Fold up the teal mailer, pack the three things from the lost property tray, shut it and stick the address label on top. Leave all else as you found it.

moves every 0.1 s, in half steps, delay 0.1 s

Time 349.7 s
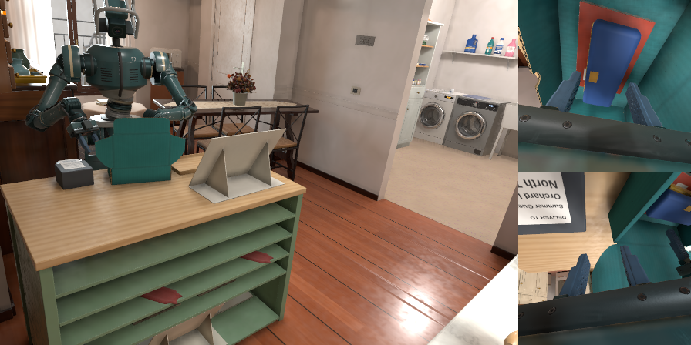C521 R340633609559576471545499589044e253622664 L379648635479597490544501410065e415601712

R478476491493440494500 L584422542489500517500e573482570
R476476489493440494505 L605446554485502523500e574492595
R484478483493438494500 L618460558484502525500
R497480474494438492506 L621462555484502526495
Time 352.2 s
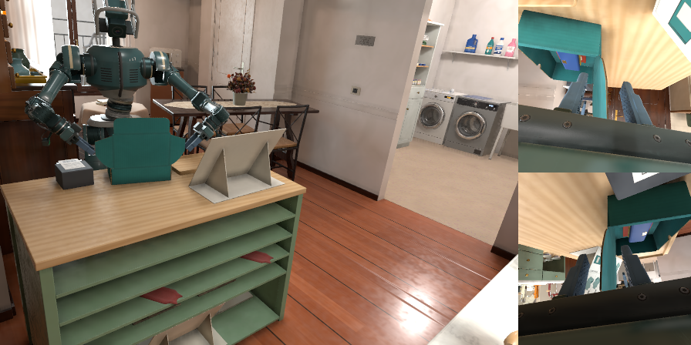C521 R345629595567568528455508589042e267602642 L429629634439571464544493410042e432592724

R530528513505500504500 L474530484505500504500
R521522513505500504481 L479524492506500502480
R512514510506500502500 L486512498506500502500
R504506507504500501500 L491504502
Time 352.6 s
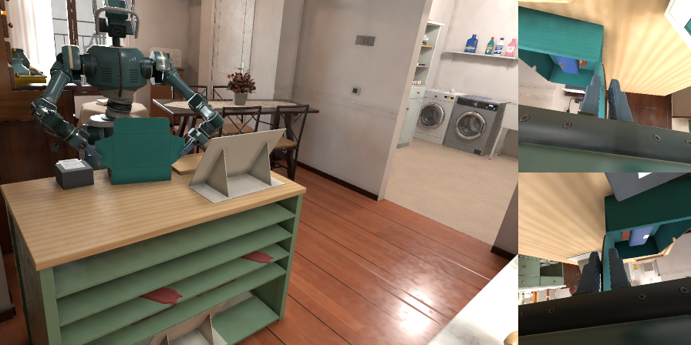C521 R351635598565569532454503589009e272603643 L424634632437571467544498410009e428593720

L496500501502500501500
Re489492495
R500502500500500500491e484484489 L500500500500500500492
R500500500502500501500 L499500502502500501500
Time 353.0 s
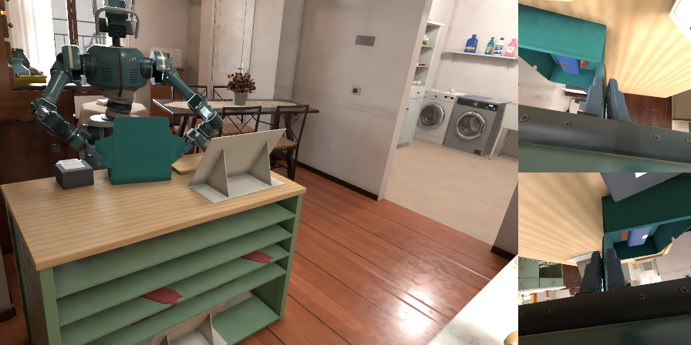C521 R351635599565569532454501589005e272603643 L423635632437571468544499410005e427594719

R498500501 L499500504
R496500505502506501500 L498500506502496501500
R495500509500514500500 L497500510498488499500
R494502513496528499500 L494500513496472499500e526530568
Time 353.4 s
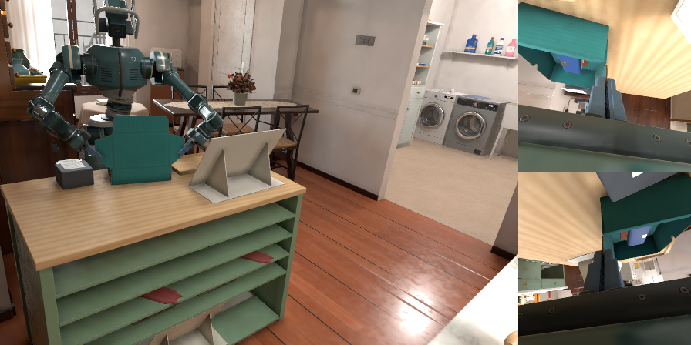C521 R351635599566569531457500590002e270602642 L423635632437571468546500411002e428594720

R493502517497544497500 L489502517496454499500
R494502521497556497500e431550550 L485502521496444499500
R496504526497566497500e434550560 L481504521496434501500
R499506531497572495500e445548565 L477506522496428501500e498540598
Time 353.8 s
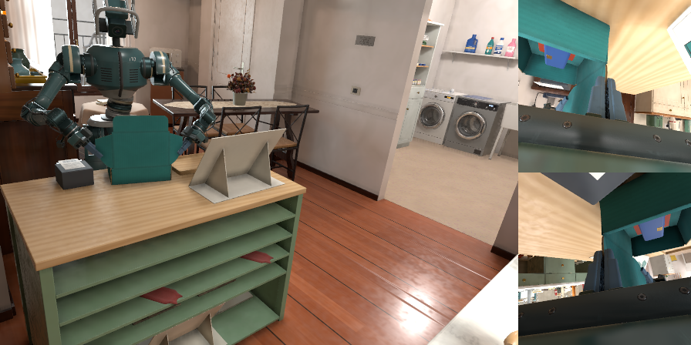C521 R350635603573568506489503599002e258610650 L421635636453570446573497432002e433601738

R502508534496574493500e467548567 L473506521493426502500e480546580
R507508531496572493500e497556572 L471508514491428502500e466550557
R510508528497568491500e529562578 L470508510491432503500e450560533
R513508525495568488500e555566589 L469510505488432505500e423576514
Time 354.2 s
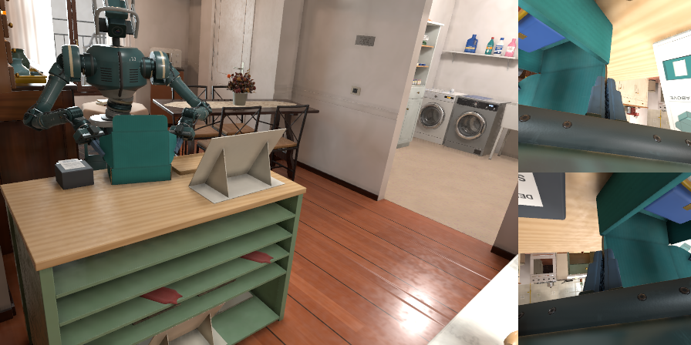C521 R351636610569563464542506591002e251621664 L416635641488565425598494479002e430610755

R516510524496568486500 L468510501484432506500e394586500
R516510522494570484500e579546591 L469512499482432505500
R517512520493568481500e579534586 L470512497479434506500
R517514520490564478500e583524592 L471512498475436505500
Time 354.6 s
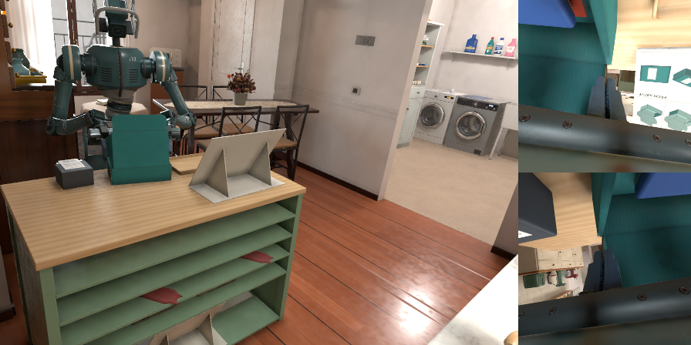C521 R354637615548553430581503559002e264633684 L409637642526556421596498529002e409627756

R512514516484546478500e556514579 L481514501472454502500
R505516512480524482500 L490516505472476496500
R498516508477506487500 L496516507476494491500
R494514507478496491500 L500516506479502487500
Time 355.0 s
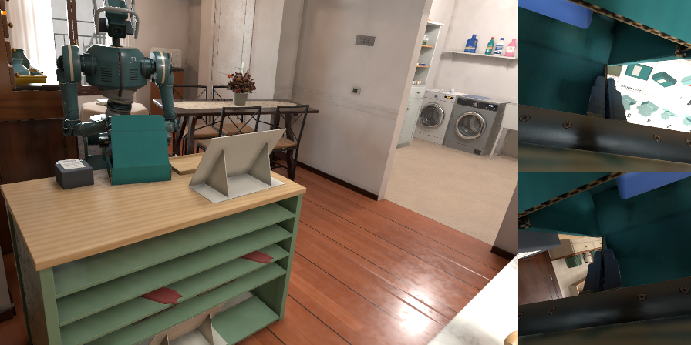C521 R356640617534537413594495535002e275637699 L405639642548540421584506554002e386636757

R493512504482488499500 L504512507485510487500
R492508500484484504524 L507510506493516488500
R494506498493488504500 L505506506498512491500e532494518
hold
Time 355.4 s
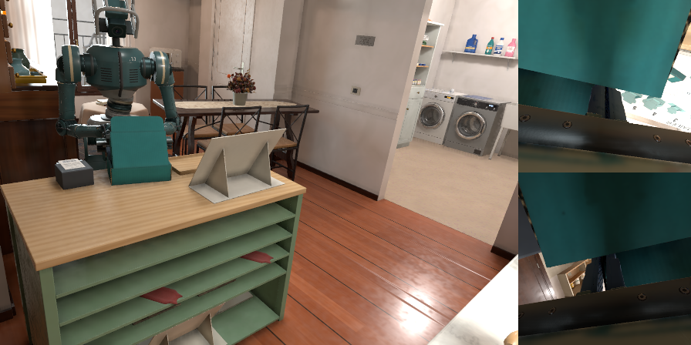C521 R354642618542525413590499543011e267637701 L406641644543528414589503545002e387635764

R502500501499500502500
R500498500 L500504500500500500500
R493494510500500500500
R486488525
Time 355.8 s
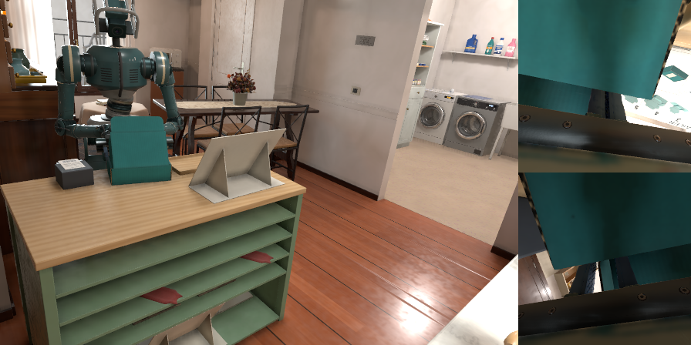C521 R354642618543525413590500544026e265637701 L406641644542527414590502545002e390635765

R477474549498494506500
R470458572498486514500e437492515
R471430577495468530500e419482470
R479402569492448548500e421470409
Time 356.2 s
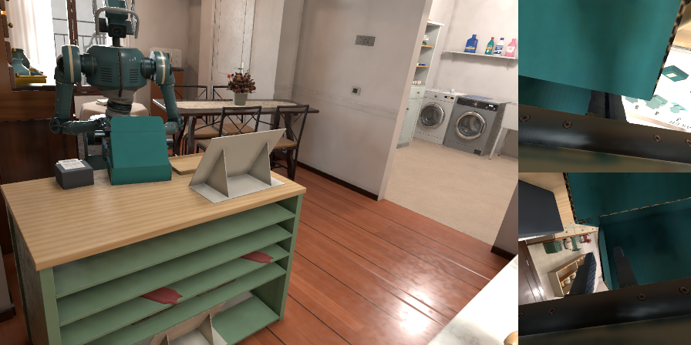C521 R349635630547527416586506551026e258636704 L406641644542527414590502544002e389635765

R497384553489436559500e453460357
R510382543487432563500
R525388528488434561500e561448337
R539396516489436559500e600436348
